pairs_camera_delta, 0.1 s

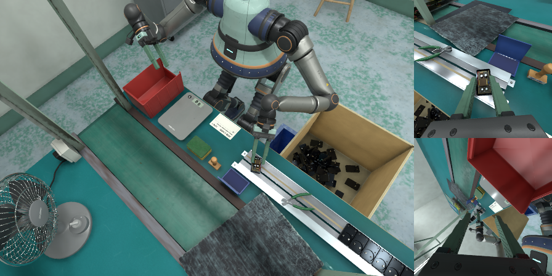R -188 -302 999, 47 87 16, 41 -38 83, 58. L 201 88 951, -13 94 31, -98 -16 9, 30. Camera 964, -9 -44 -89

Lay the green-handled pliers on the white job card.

R: position x=+0 y=+0 z=+0 | L: position x=+0 y=+0 z=-1 grip=+6
